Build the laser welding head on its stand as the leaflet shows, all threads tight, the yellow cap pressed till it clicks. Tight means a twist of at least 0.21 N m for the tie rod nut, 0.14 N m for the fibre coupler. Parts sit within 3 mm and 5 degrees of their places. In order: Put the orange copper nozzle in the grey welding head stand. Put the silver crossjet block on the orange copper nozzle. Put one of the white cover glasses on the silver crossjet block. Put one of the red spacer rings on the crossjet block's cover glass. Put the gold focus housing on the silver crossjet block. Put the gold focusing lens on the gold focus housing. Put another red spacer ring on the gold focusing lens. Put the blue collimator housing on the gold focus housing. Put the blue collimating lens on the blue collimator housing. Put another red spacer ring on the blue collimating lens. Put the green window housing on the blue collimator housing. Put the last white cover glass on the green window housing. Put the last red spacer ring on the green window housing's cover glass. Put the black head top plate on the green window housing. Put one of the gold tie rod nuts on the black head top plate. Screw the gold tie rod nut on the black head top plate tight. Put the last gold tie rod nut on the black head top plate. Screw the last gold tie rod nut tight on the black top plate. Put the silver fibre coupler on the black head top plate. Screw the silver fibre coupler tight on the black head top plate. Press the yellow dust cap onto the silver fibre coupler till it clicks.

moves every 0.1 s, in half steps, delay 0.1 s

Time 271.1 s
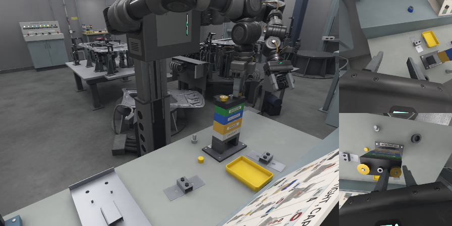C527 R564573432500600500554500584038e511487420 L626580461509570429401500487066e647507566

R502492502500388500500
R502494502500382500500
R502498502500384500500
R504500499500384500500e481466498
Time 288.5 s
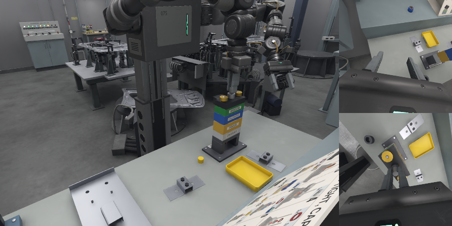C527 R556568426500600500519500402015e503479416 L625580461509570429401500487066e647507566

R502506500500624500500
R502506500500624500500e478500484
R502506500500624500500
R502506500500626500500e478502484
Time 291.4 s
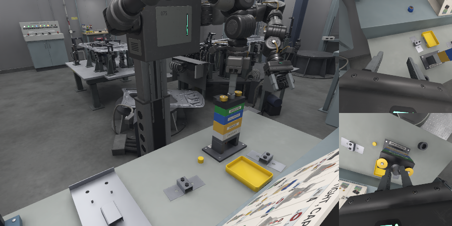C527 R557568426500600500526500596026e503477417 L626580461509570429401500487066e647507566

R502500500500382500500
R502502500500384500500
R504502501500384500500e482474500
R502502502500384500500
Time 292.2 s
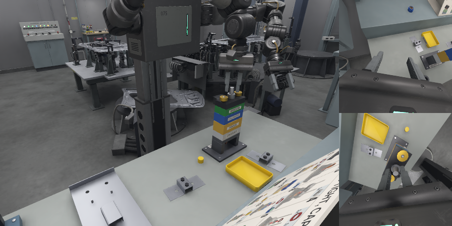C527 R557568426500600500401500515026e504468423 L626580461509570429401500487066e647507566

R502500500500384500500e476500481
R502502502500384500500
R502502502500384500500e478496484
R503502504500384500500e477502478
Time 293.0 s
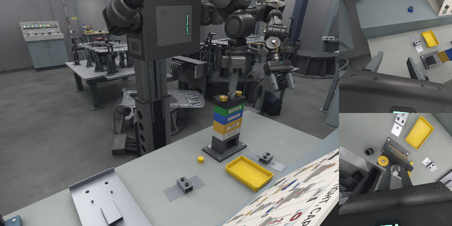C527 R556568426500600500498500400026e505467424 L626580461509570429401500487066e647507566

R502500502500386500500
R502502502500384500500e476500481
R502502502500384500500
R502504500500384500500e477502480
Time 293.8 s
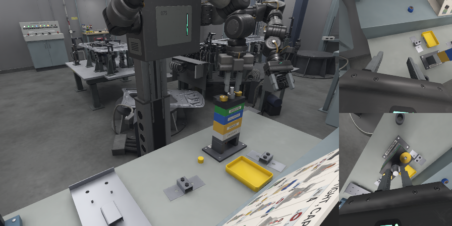C527 R556568426500600500600500508026e505465425 L626580461509570429401500487066e647507566

hold
R502502502498508500500
R502502502498550500500
R502502502500596502500
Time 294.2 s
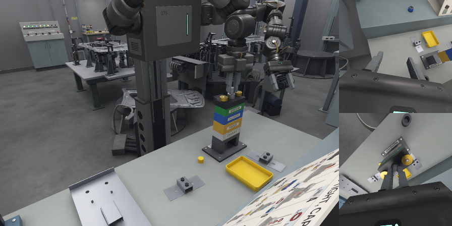C527 R556568426500600500599500514015e505465425 L626580461509570429401500487066e647507566

R502502502502620500500
R502502502500624500500
R502504502500624500500
R502502502500622500500
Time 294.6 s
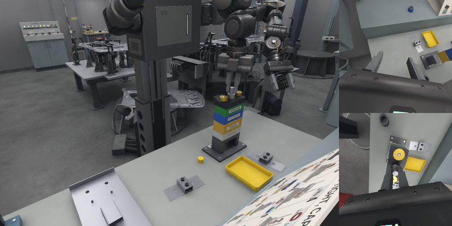C527 R556568426500600500582500443015e504470422 L626580461509570429401500487066e647507566

R502502502500624500500
R502504502500624500500
R502504502500624500500e473522471
R502504502500622500500
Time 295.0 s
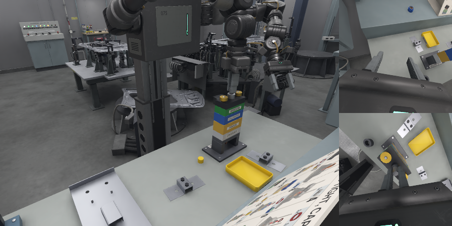C527 R556568426500600500507500400015e503475418 L626580461509570429401500487066e647507566

R504504499500624500500
R504502499500624500500e475510479
R502504500500622500500e476502483
R502504500498622500500e477494486
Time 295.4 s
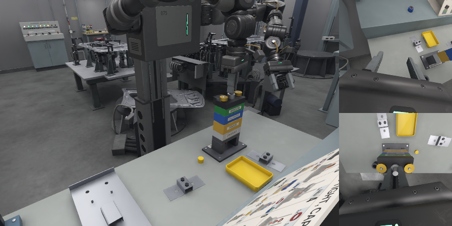C527 R556568426500600500426500432015e503479416 L625580461509570429401500487066e647507566

R502504500498624500500e476498485
R502504500500624500500e476496485
R502504500500624500500
R502504500500622500500e476498485
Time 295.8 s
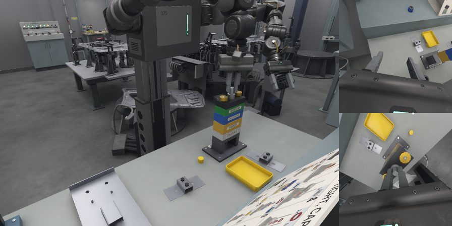C527 R556568426500600500401500515015e503478417 L626580461509570429401500487066e647507566

R502504500500624500500
R502504500500622500500e476498485
R502504500500624500500
R502504500500624500500e479498486
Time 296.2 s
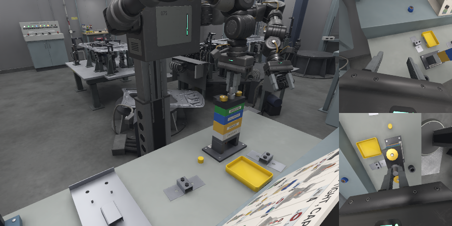C527 R557568426500600500450500587015e503479416 L626580461509570429401500487066e647507566

R502504500500624500500
R502504502500618500500e477510480
R502504502500586500500
R502504502500550500500
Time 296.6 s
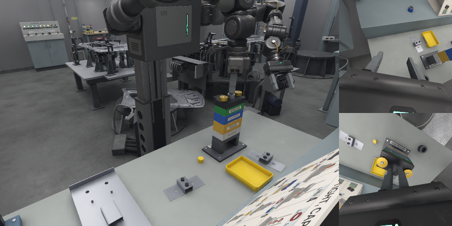C527 R557568426500600500543500590015e503480416 L626580461509570429401500487066e647507566

R502504502500522500500
hold
hold
R502504502500500500515
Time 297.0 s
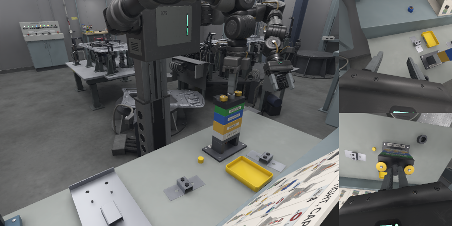C527 R557568426500600500556500583015e503481416 L626580461509570429401500487066e647507566

R502504502500500500511
hold
hold
R504500501500492500500
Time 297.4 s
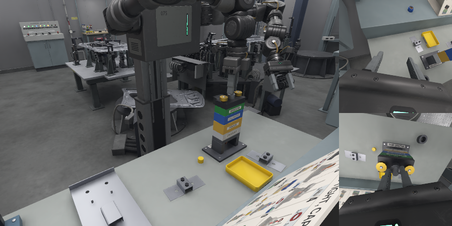C527 R556569426500600500556500583026e503481416 L626580461509570429401500487066e647507566

R504500501500452500500
R502498502500410502500
R502498502500388502500e479472496
R504498501500384500500
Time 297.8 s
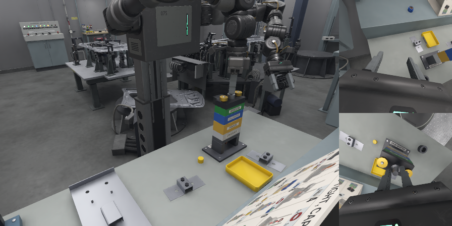C527 R557568426500600500516500599026e503480416 L625580461509570429401500487066e647507566

R502500502500384500500
R502502502500386500500e476474495
R502502500500384500500
R502500500500384500500
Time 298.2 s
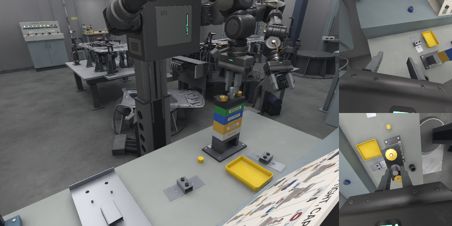C527 R557568426500600500437500578026e504474419 L626580461509570429401500487066e647507566

R502502502500384500500
R502500502500386500500e480472500
R502500502500384500500
R502500502500384500500
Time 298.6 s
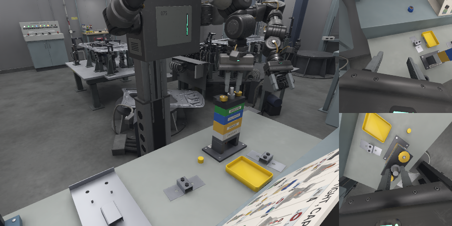C527 R556568426500600500400500504026e504470422 L626580461509570429401500487066e647507566

R502502502500384500500e479490488
R502502500500386500500e475502479
R504502499500384500500
R504502499500384500500e476498483
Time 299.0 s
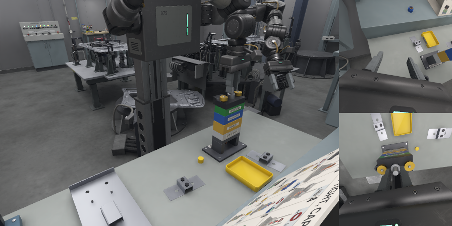C527 R556568426500600500430500428026e505467424 L626580461509570429401500487066e647507566

R502500502500384500500
R502502502500386500500e475502479
R502502502500384500500
R502504500500384500500e476500481
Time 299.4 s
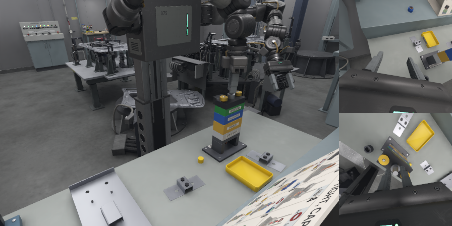C527 R557568426500600500508500400026e505467424 L626580461509570429401500487066e647507566

R502500500500384500500e476500481
R502502502500384500500e476500481
R504502501500384500500e478496484
R503502504500386500500e481496486
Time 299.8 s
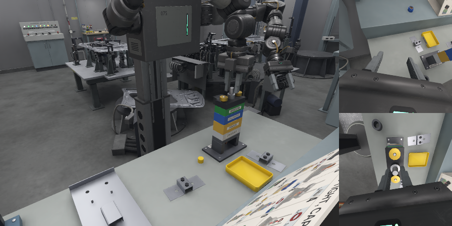C527 R557568426500600500586500449026e505467424 L625580461509570429401500487066e647507566

R503504504500384500500
R502504502500392500474
R502504500500430500500
hold
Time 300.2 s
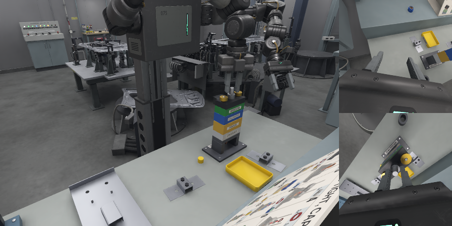C527 R557569426500600500598500517017e505465426 L626580461509570429401500487066e647507566

R502502502
R502502502498508502500
R502502502500550500500
R502502502500596500500
